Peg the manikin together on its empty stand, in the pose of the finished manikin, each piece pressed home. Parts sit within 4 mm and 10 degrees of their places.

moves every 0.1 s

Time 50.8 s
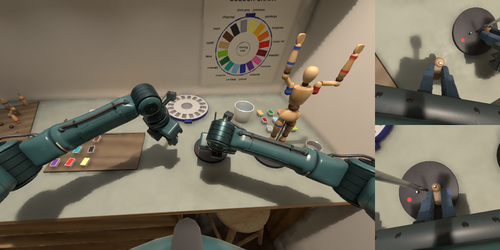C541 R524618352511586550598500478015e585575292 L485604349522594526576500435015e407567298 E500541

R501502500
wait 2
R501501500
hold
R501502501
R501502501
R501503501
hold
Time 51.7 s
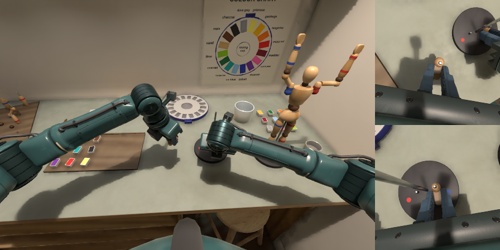C541 R524619352511586550598500478015e585576292 L485604349522594526576500435015e407567298 E500541

hold
hold
hold
R501502501
R501501501
R501500501
R501499501
R501498500
R501497500
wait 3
R501498500
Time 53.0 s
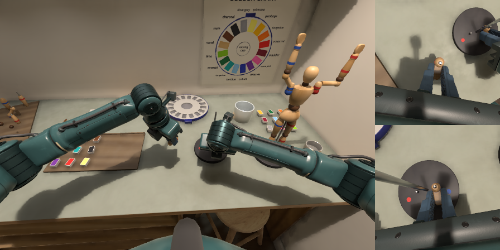C541 R524619352511586550598500478015e585576292 L485604349522594526576500435015e407567298 E500541

R501499500500500500515
R501500500500500500508
hold
hold
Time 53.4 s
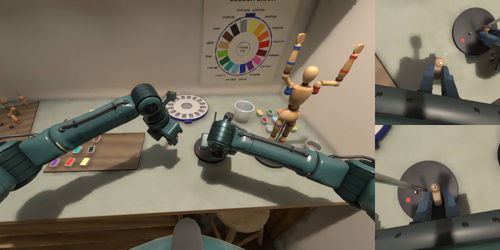C541 R524619352511586550598500478023e585576292 L485604349522594526576500435015e407567298 E500541

hold
hold
R499493497
R498487493
R498482491
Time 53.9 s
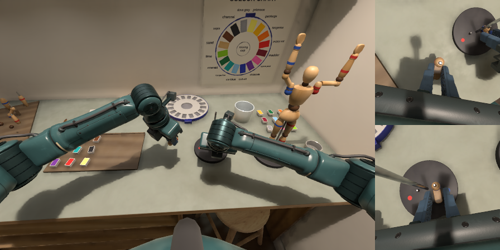C541 R523616350511586550598500478023e586575292 L485604349522594526576500435015e407567298 E500541

R502481490500499500500
R508483490500497500500
R515486489500494500500
R524490491500492499500
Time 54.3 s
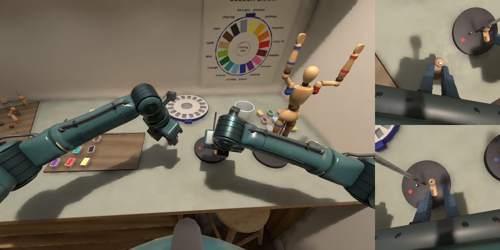C541 R526609346508586550598501483023e591573291 L485604349522594526576500435015e407567298 E500541

R531493493500490500500e536486481
R531495493499489500500e537484478
R530495493499489500500
R527496493500490500500
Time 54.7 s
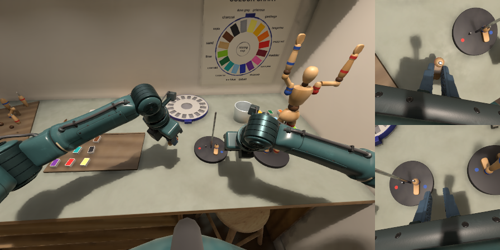C541 R539607343501586551600500498023e605567282 L485604349522594526576500435015e407567298 E500541

R526496493500491500500
R524496494500492500500
R522496496500492500500
R519496496500493500500
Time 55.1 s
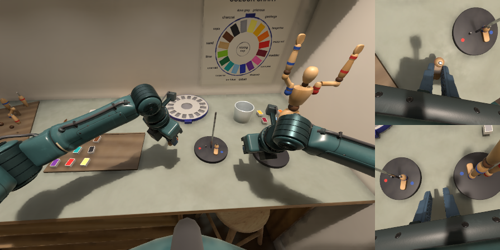C541 R549605340495586551599500510023e615562272 L485604349522594526576500435015e407567298 E500541

R517497496500494500500
R510498498
R504499500500499500500
hold
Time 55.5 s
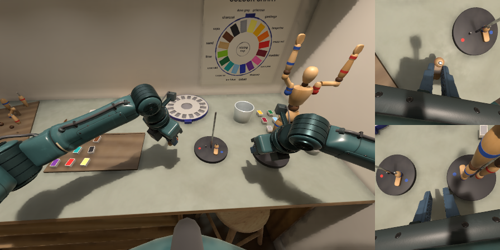C541 R553604339492586550599500516023e619559267 L485604349522594526576500435015e407567298 E500541

hold
L505500499500497500500
L510500499500495500500
L515501499500493500500
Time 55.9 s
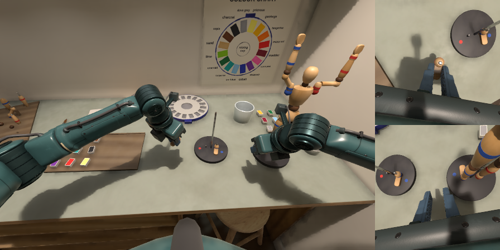C541 R554604339492586550599500516023e619559267 L488604348521594527579500439015e409568299 E500541

L516501499500493500500
L517502499500492500500
L518502500500491500500
L520502500500490500500
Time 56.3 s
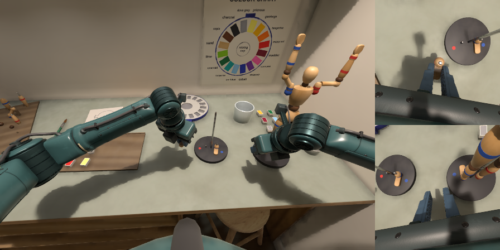C541 R554604339492586550599500516023e619559267 L494605348518594529585500447015e416569301 E500541

L520502500501490500500
L521503499501489500500
L522504498500489499500e523500505
L522504498500489500500
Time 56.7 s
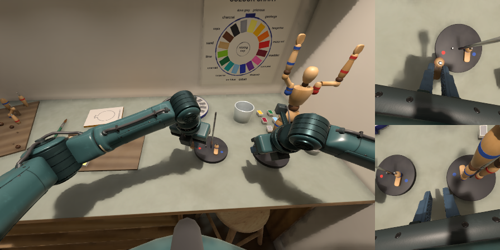C541 R554604339492586550599500516023e619559267 L504607348513594532593500463015e426570303 E500541

L521503499500489500500
L520506501500490500500
L518511504500492500500
L513515507501495500500
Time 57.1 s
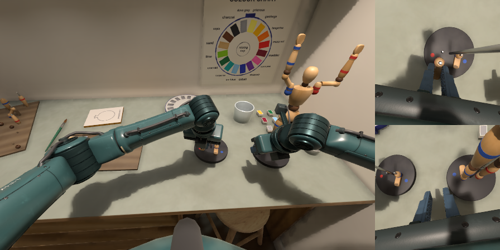C541 R554604339492586550599500516023e619559267 L512610349508594533597500476015e436570304 E500541

L508516510
L504515511500499499500
L503513509
L501508505
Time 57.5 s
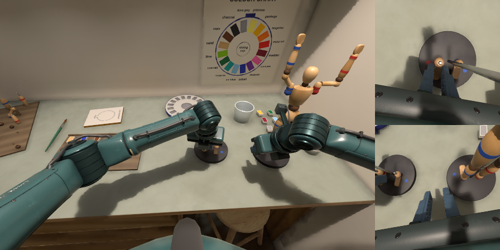C541 R554604339492586550599500516023e619559267 L514616353508594533597500478015e440572303 E500541

L501503502
hold
L500500500
hold
L500500500
L501501501
L502501501
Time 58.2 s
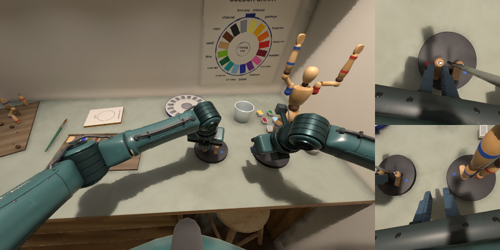C541 R554604339492586550599500516023e619559267 L514616353508594533597500477015e441572303 E500541

L502501501
L501501501
hold
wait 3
L500501500
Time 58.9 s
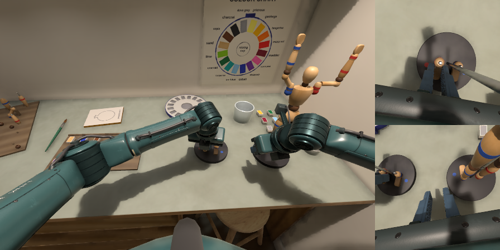C541 R554604339492586550599500516023e619559267 L515617354508594533597500477015e441572303 E500541

L499502500
L499502500
L499502500
L500503500
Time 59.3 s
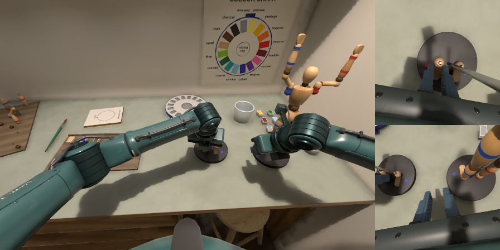C541 R554604339492586550599500516023e619559267 L514618354508594533597500477015e441572303 E500541

L500504500
L500505500
L500504500
L500503500
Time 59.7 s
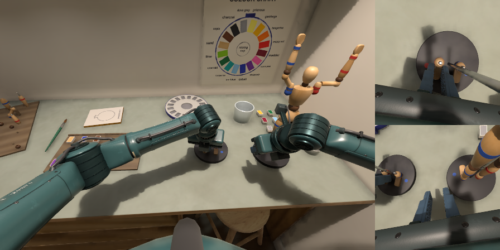C541 R554604339492586550599500516023e619559267 L514619354508594533597500477015e441573303 E500541

L500503500
L500504500
hold
L500504500
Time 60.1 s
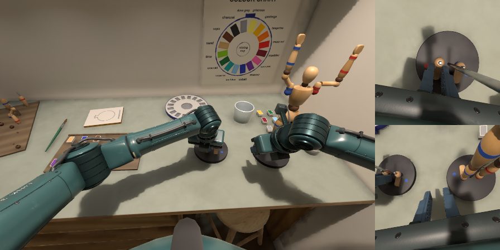C541 R554604340492586550599500516023e619559267 L514619354508594534597500477015e441573303 E500541

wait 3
L500503499
L500502499
L500500500
L500499500
L500498500
hold
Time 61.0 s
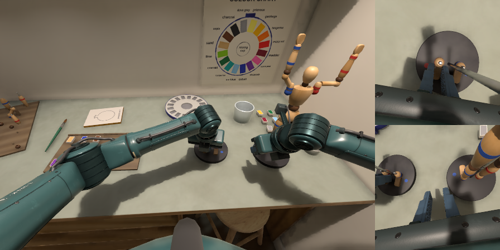C541 R554604339492586550599500516023e619559267 L514619354508594533597500477015e441573302 E500541

hold
hold
hold
L500498500
L500495500
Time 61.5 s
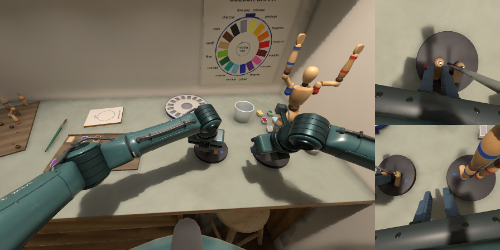C541 R554604339492586550599500516023e619559267 L514619354508594533597500477015e441573303 E500541

L500494500
L500496501
hold
L500500500
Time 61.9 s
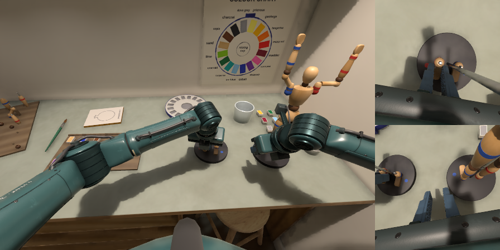C541 R554604339492586550599500516023e619559267 L514617354508594533597500477015e441572303 E500541

L500501499
L500503499
L500504500
L500505500
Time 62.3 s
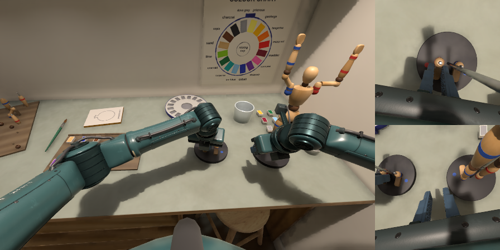C541 R554604339492586550599500516023e619559267 L514618354508594533597500477015e441573303 E500541

L500505500
L500504500
L500504500
L500504500
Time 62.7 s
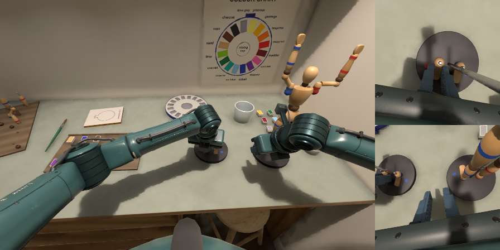C541 R554604340492586550599500516023e619559267 L514619354508594534597500477015e441573302 E500541

L500505499
L500506499
L500507499
L500508500
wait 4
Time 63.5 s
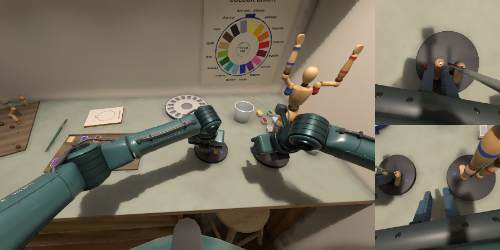C541 R554604340492586550599500516023e619559267 L515619354508594534597500477015e442574303 E500541

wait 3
L499506500
L499504500
L499502500
L499500500
L499499499
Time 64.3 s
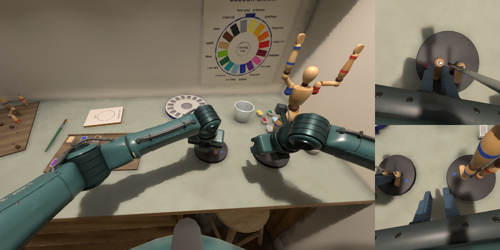C541 R554604339492586550599500516023e619559267 L514619354508594533597500477015e441573302 E500541

L500497499
hold
hold
hold
L500497500
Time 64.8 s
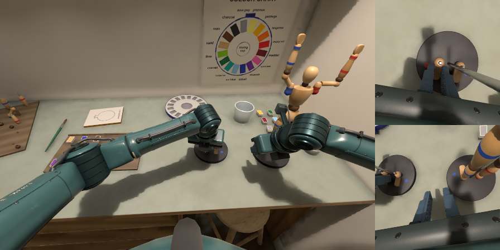C541 R554604339492586550599500516023e619559267 L514619354508594533597500477015e441573302 E500541

L500495500
L500492500
L500490500e499493504
L500490500
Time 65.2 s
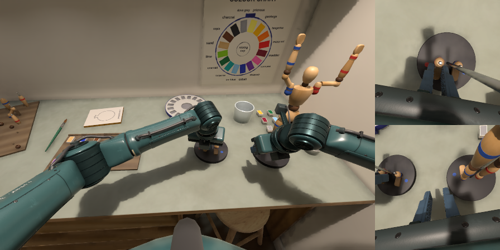C541 R554604339492586550599500516023e619559267 L514616354508594533597500477015e441572303 E500541

L500492499
L500495499
hold
L500501501
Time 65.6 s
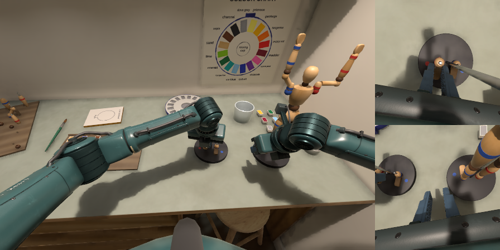C541 R554604339492586550599500516023e619559267 L514613353508594533597500477015e441570304 E500541

L501504501
L501506500
L500507500
L500507500
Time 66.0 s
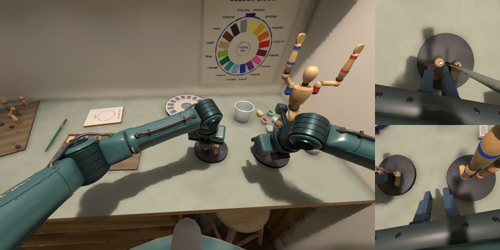C541 R554604339492586550599500516023e619559267 L515615354508594533597500477015e441571303 E500541

L500507500
L500506500
L500505501
L500505501
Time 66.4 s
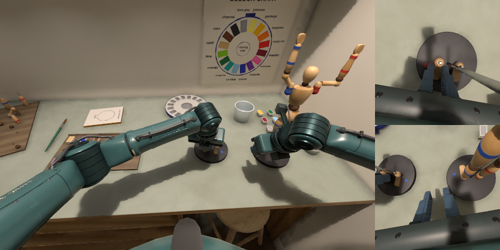C541 R554604339492586550599500516023e619559267 L514618354508594533597500477015e441572303 E500541

L500505500
L500505500
L499504500
L499506501
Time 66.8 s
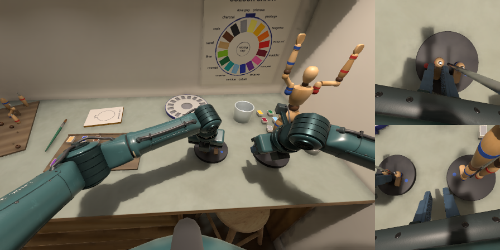C541 R554604340492586550599500516023e619559267 L515619354508594534597500477015e441573303 E500541

L499507501
L499507500
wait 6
L499505500
L499503500
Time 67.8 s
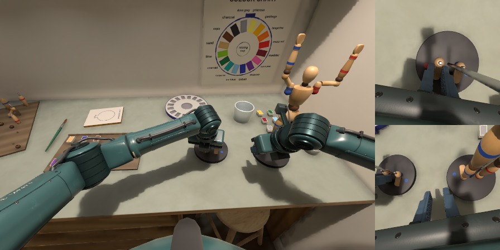C541 R554604340492586550599500516023e619559267 L515619354508594534597500477015e441573303 E500541

L499502500
L499500500
L499499500
L500498500
hold
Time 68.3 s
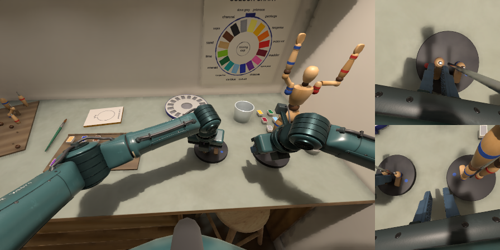C541 R554604339492586550599500516023e619559267 L514619354508594533597500477015e441573303 E500541

hold
hold
L500498500
L500495499
L499493500
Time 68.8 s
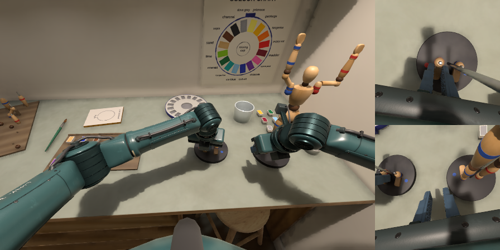C541 R554604339492586550599500516023e619559267 L514618354508594533597500477015e441573303 E500541

L499494500
L500495500
hold
L501500499
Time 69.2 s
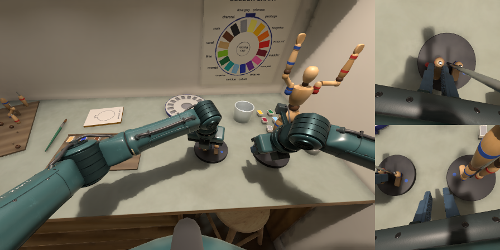C541 R554604339492586550599500516023e619559267 L514616354508594533597500477015e441572303 E500541

L501501499
L501503499
L501505500
L501505500
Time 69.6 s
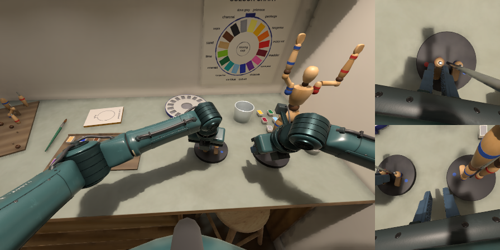C541 R554604339492586550599500516023e619559267 L515617353508594533597500477015e441572303 E500541

L501504501
L500505500
L500505499
L500504499
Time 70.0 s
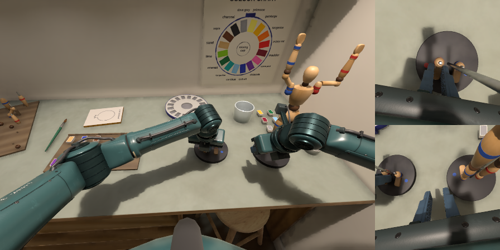C541 R554604339492586550599500516023e619559267 L515619354508594534597500478015e441573303 E500541

hold
L500502500
hold
L500502500
hold
L500503500
L500503499
hold
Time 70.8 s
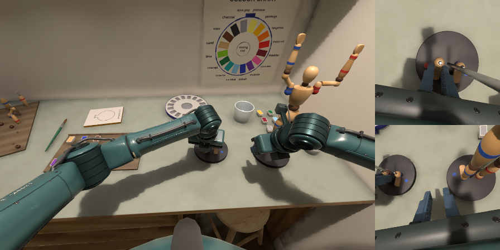C541 R554604340492586550599500516023e619559267 L515619354508594534597500478015e441573303 E500541

hold
L500502499
hold
hold
L500503500
hold
hold
L499504500
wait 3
L500503500
L500501500
L500500500
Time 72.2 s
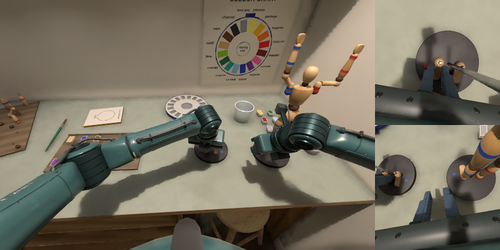C541 R554604340492586550599500516023e619559267 L515619354508594534597500477015e441573303 E500541

L500499500
L500498500
L499497500
hold
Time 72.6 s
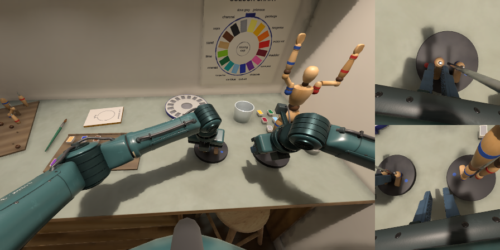C541 R554604339492586550599500516023e619559267 L514619354508594533597500477015e441573303 E500541

hold
hold
L500497500
L500494500
L500489499
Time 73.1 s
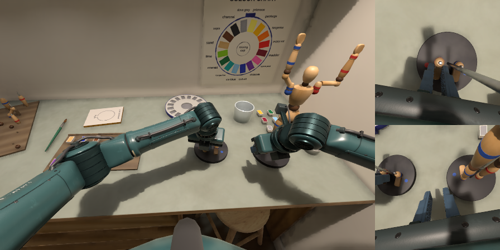C541 R554604339492586550599500516023e619559267 L514617354508594533597500477015e441573303 E500541

L500485499
L500481500e499489505
L500480500
L499483499
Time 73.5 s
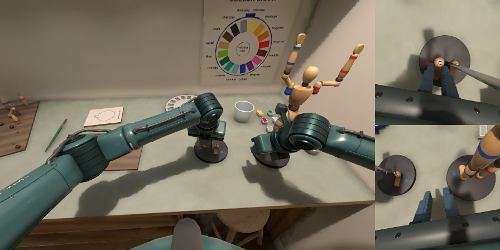C541 R554604339492586550599500516023e619559267 L514609353508594534597500477015e441569304 E500541

L499486499
L500491500
L501494500
L501499500
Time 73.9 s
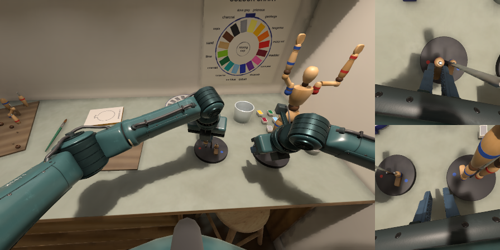C541 R554604339492586550599500516023e619559267 L514606353508594533597500477015e441567305 E500541

L500502500
L499508500
L500512499
L501515499
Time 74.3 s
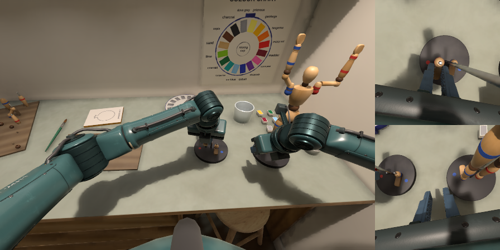C541 R554604339492586550599500516023e619559267 L514609353508594533597500477015e441569305 E500541

L501516500
L501515500
L500513500
L500509500
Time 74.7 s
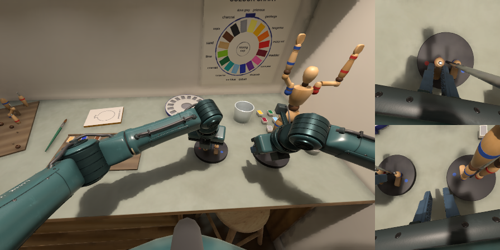C541 R554604339492586550599500516023e619559267 L514615353508594533597500477015e441571303 E500541

L500506501
L501503501
hold
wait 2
L499500501
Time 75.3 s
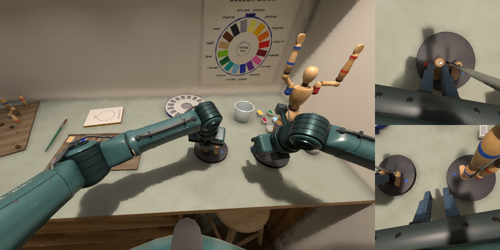C541 R554604339492586550599500516023e619559267 L515616353508594533597500477015e441572303 E500541

L499500502
L499501502
L500502501
L500503500
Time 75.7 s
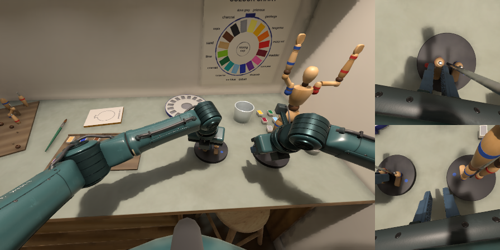C541 R554604339492586550599500516023e619559267 L514617354508594533597500477015e441572303 E500541

L499503500
L499503500
L500503500
L500503501
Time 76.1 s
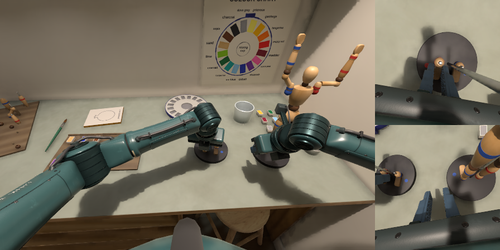C541 R554604339492586550599500516023e619559267 L514618354508594533597500477015e441573303 E500541

L499503501
hold
L499502500
hold
